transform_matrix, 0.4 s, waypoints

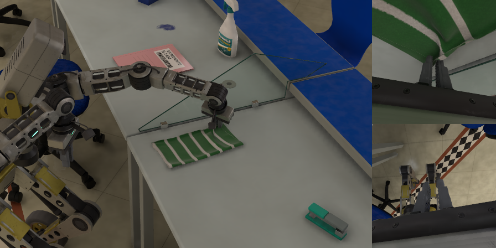R 331 -160 251, 0 1 -100, 16 -99 -1, 15. L 586 449 20, -5 38 -92, -99 9 9, 8. Camera 1048 -1122 1346, -27 72 -63, 92 38 4
right matrix: 0.988 0.156 -0.004 0.331 0.156 -0.988 0.005 -0.160 -0.003 -0.006 -1.000 0.251; gripper: 0.015
left matrix: -0.116 -0.992 -0.050 0.586 -0.921 0.089 0.380 0.449 -0.373 0.090 -0.923 0.020; gripper: 0.008

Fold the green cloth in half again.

left matrix: -0.117 -0.992 -0.050 0.586 -0.921 0.089 0.380 0.449 -0.372 0.091 -0.924 0.020; gripper: 0.000
